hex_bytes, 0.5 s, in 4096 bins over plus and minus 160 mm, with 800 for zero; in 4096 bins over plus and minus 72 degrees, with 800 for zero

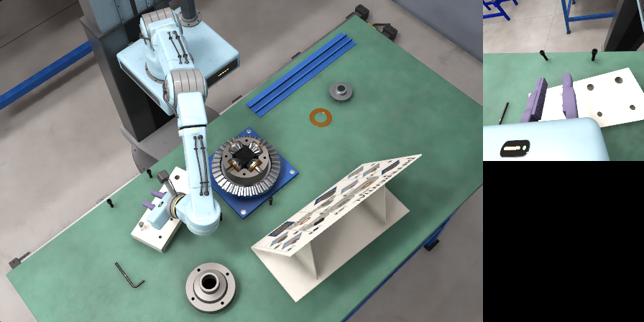R -289 1347 660, -75 43 51, 56 1 83, 26. Base. Camera 1453, -3 87 49, 100 4 0

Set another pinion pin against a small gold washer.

6E97FE87D80A8037FFA21800800800
